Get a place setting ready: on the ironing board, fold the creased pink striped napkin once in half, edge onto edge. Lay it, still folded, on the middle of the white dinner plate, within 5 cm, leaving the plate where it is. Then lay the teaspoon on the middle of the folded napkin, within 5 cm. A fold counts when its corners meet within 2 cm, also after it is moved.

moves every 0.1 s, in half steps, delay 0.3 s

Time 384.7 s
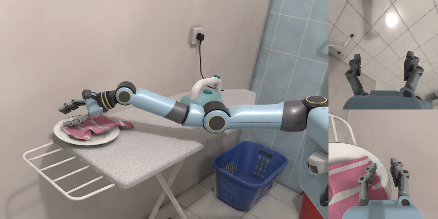C522 R428626503413549496461435565040e557610507 L542708379500600500508500400104e618674384

R501500489497498503500
hold
R500500497
hold
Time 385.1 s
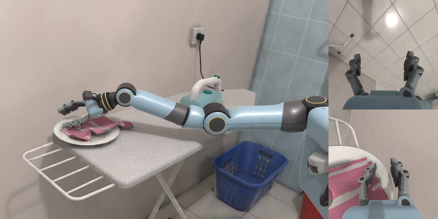C522 R428626501412548495461435565040e557611506 L542708379500600500508500400104e618674384

hold
R499488498
R499478498
R500468500
R505466503502500499500
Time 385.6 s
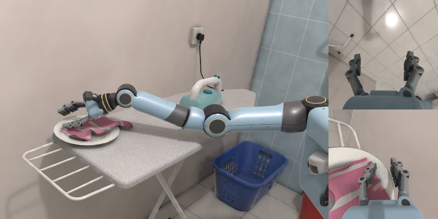C522 R429626501412547494461436566040e557611506 L542708379500600500508500400104e618674384

R515460508501504492500
R528454510498510483506
R542450514496512477500
R551458516496512471525
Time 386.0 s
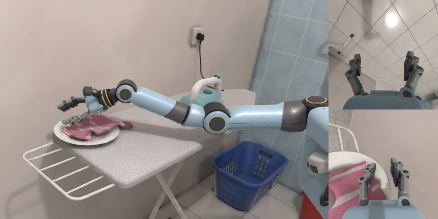C522 R429620501412548494460435565040e557608506 L542708379500600500508500400104e618674384

R558476518495510467500
R564486516494510463535
R568496515493510461500
R570498513493508461526
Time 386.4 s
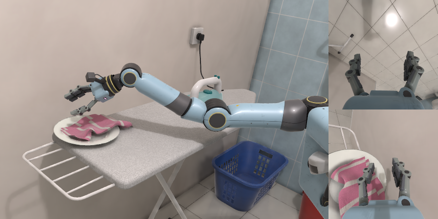C522 R437612504421562499456444570058e556604506 L542708379500600500508500400104e618674384

R567500513494508463500
R560498511494506466500
R539500508496504477500
hold
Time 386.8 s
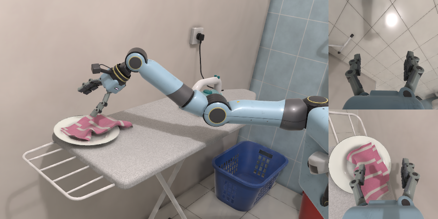C522 R452611507441581500447461576103e556601507 L542708379500600500508500400104e618674384

hold
R502498499
hold
R497502518503504503497
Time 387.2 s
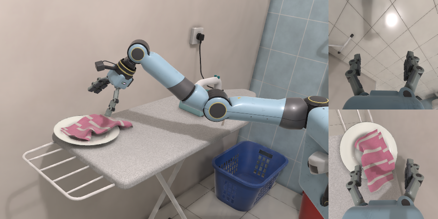C522 R456611508450586500445468577104e556598508 L542708379500600500508500400104e618674384

R488506550505510509500
R480512584506514513492
R477514605509518519500
R477520605507522520495
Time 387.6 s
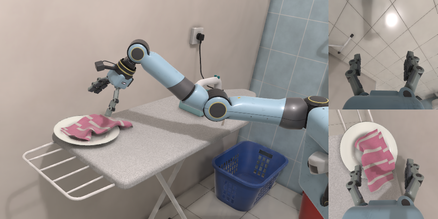C522 R456611510449586502447466578101e556599509 L542708379500600501508501400104e618674384

R481528591504524520500
R484534573500524518496
R487542561496526517500
R489544555495526515496
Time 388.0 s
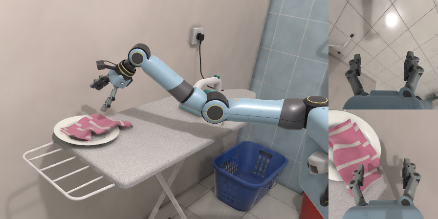C522 R451615531439578514464457583091e557606517 L542708379500600500508501400104e618674384

R491544548495524515500
R493532535498518513500
R497516518498510507500
hold
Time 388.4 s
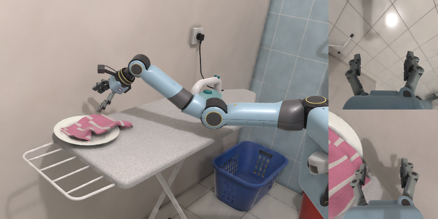C522 R449623542434572522481456588083e559614521 L542708379500600500508500400104e618674384

hold
hold
R500474497504492499480
R499450493510484499470
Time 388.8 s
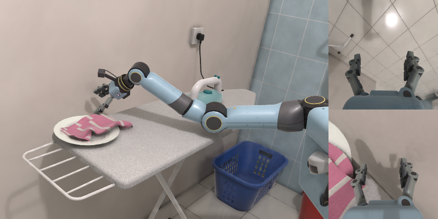C522 R448626545433570525489457590083e560616522 L542708379500600500508500400104e618674384

R491444474516476500500
R481466450517474498478
R471484433517472498500
R471492427517474498495
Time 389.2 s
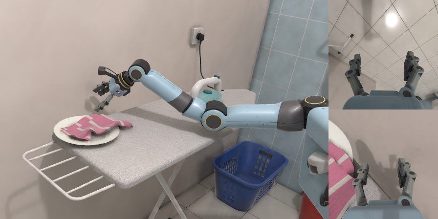C522 R448620544431569523483453587063e559612522 L542708379500600500508500400104e618674384

R471496427518474500500
R472500429517476501500
R480510446511482501500
R487520464506490500500
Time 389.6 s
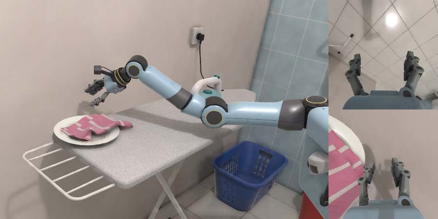C522 R442617531428567519467444576042e557606514 L542708379500600500508500400104e618674384

R493528482
R498530489
R499520496
hold
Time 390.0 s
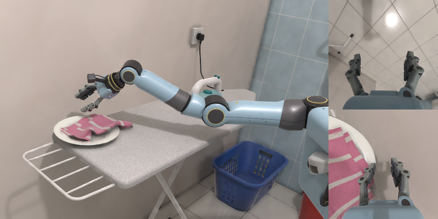C522 R438620521426566516459438567042e556605510 L542708379500600500508500400104e618674384

hold
hold
hold
R503500500
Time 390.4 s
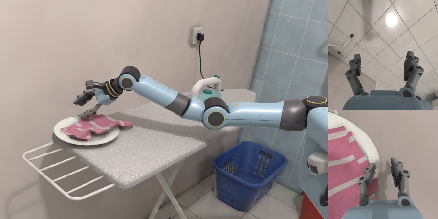C522 R438624520426566515459438567042e557606510 L542708379500600500508500400104e618674384

R503504500
R501506502
R501508502
R501506502
R503508500
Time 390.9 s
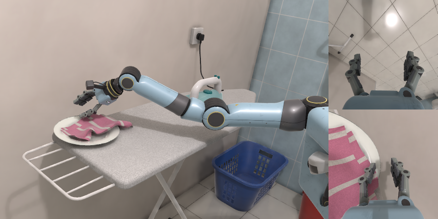C522 R438624520426566515459438567042e557607510 L542708379500600500508500400104e618674384

hold
R500498500
hold
hold
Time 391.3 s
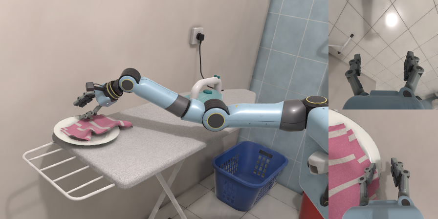C522 R438625520426566515459438567042e557609510 L542708379500600500508500400104e618674384

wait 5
R499500496
R496502493500498503500
R495502491498496504500
R493502492498496504500
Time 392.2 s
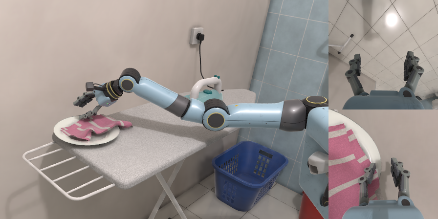C522 R438625520426566515459438567042e557608510 L542708379500600500508500400104e618674384

R493502492498496504500
R492502491498498504500
R492502491498498504500
R492500491498496504500
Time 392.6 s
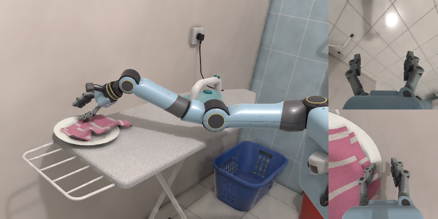C522 R437626518424564513459438567042e557608510 L542708379500600500508500400104e618674384

R492500491498496504500
R493498492498496504500
R495498491497496505500
R495498491
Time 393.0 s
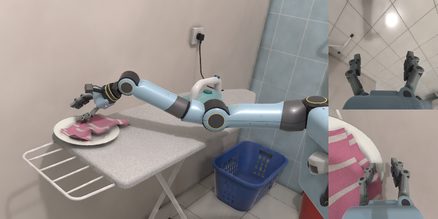C522 R435626517422562510459438567042e557608510 L542708379500600500508500400104e618674384

R495500491498498504500
R494498490500496506500
hold
R499498498
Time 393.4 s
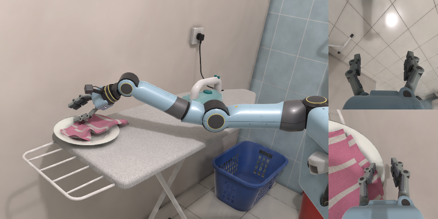C522 R434626515421560508460438567042e557608509 L542708379500600500508500400104e618674384

hold
hold
R500488500
R498476501
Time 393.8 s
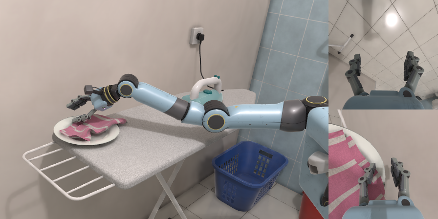C522 R433626514419559507460437566042e557609509 L542708379500600500508500400104e618674384

R498468501
R501468502499502498500
R511468506498506494500
R522462513499510490511
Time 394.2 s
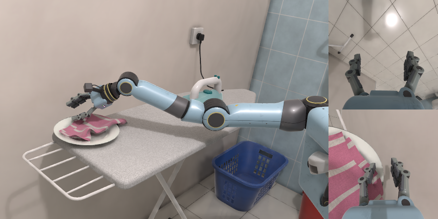C522 R433622514419559507460437566042e556606509 L542708379500600500508500400104e618674384

R539466527500516484500
R552474542499520480540
R567494561500526479533
R572512577503526479540
